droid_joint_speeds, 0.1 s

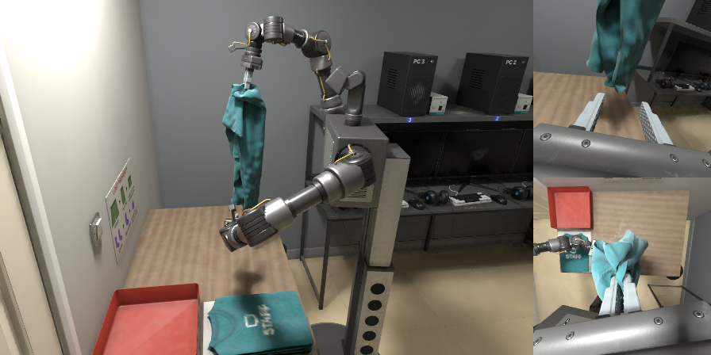R joints 165 4 -136 75 -69 74 -54, 472 -133 803, 18 10 -98, 42 -91 -2, 7. L joints 71 30 -119 90 14 33 -118, 470 -3 264, -14 -97 -17, -99 14 0, 55. Torso joints 920. Base. Camera 332 1342 1025, 3 -92 -39, -100 -4 2

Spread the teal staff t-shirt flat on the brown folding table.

[0.00, 0.00, 0.00, 0.00, 0.00, 0.00, 0.00, 0.96, 0.01, -0.19, 0.03, -0.24, -0.05, 0.21, 0.05, 0.47, 0.000, 0.000, 0.000, 0.00]
